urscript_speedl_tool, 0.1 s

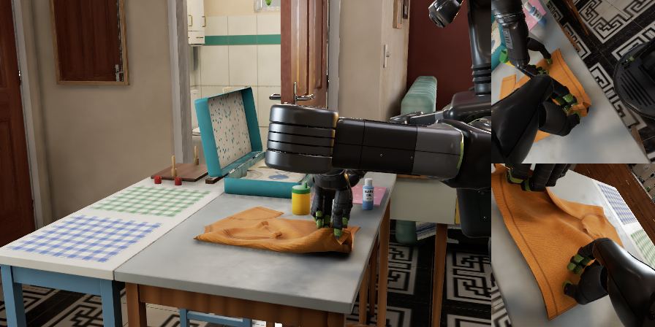R 207 445 1285, -2 100 0, -96 -2 -29, 21, tips 16 29 123, 21 64 125, 4 65 125, -13 60 122, -27 62 109. L 189 397 1101, -8 97 -21, -32 -23 -92, 0, tips 16 -41 122, 20 -56 124, 4 -56 124, -13 -54 122, -28 -56 110. Base. Camera 460, 0 22 98, 100 2 0

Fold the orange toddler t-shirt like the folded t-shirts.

speedl(in_tool([0.000, 0.000, 0.000, 0.00, 0.00, 0.00]), a=5) # right
rq_move(194) # right
set_thumb([0.000, 0.000, 0.000]) # right
set_index([0.000, 0.000, 0.000]) # right
set_middle([0.000, 0.000, 0.000]) # right
set_ring([0.000, 0.000, 0.000]) # right
set_little([0.000, 0.000, 0.000]) # right
speedl(in_tool([0.007, -0.009, 0.023, -0.20, 0.04, -0.03]), a=5) # left
rq_move(255) # left
set_thumb([0.000, 0.000, 0.000]) # left
set_index([0.000, 0.000, 0.000]) # left
set_middle([0.000, 0.000, 0.000]) # left
set_ring([0.000, 0.000, 0.000]) # left
set_little([0.000, 0.000, 0.000]) # left
set_base([0.000, 0.000, 0.00])
